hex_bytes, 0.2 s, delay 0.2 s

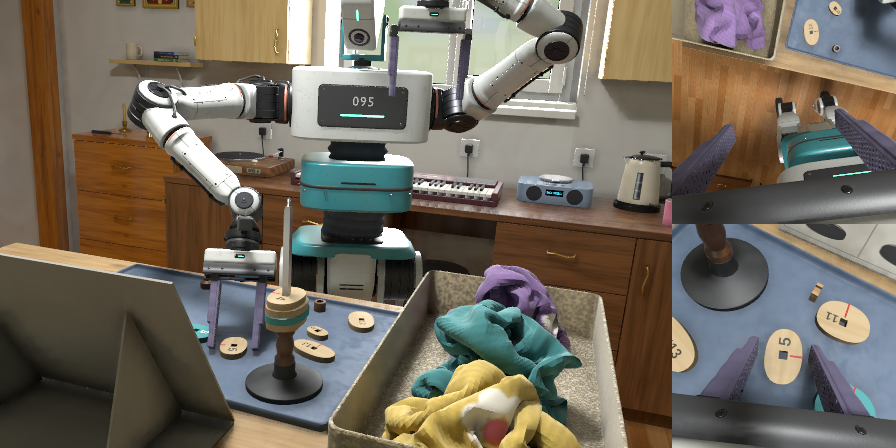R -160 492 1027, 0 82 -57, -100 0 0, 65. L 188 59 1330, 0 100 0, -100 0 -2, 128. Base. Camera 514, 1 25 97, 100 -4 0

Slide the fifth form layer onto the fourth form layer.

80B8067F1800800800B43800800800800800800000800800800
